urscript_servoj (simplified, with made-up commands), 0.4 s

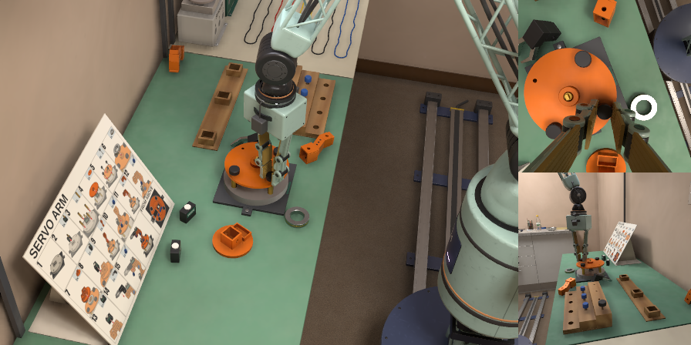R joints -2 29 128 -3 24 125, 604 17 100, -1 -2 -100, -87 50 0, 24. Torso joints 55. Base. Camera 419 1253 1339, 12 -70 -71, -98 -21 4
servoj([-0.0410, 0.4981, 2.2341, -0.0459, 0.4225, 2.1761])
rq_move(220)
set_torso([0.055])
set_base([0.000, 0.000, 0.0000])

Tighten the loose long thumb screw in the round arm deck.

servoj([-0.0409, 0.4958, 2.2397, -0.0412, 0.4139, 2.8012])
rq_move(198)
set_base([0.000, 0.000, -0.0004])
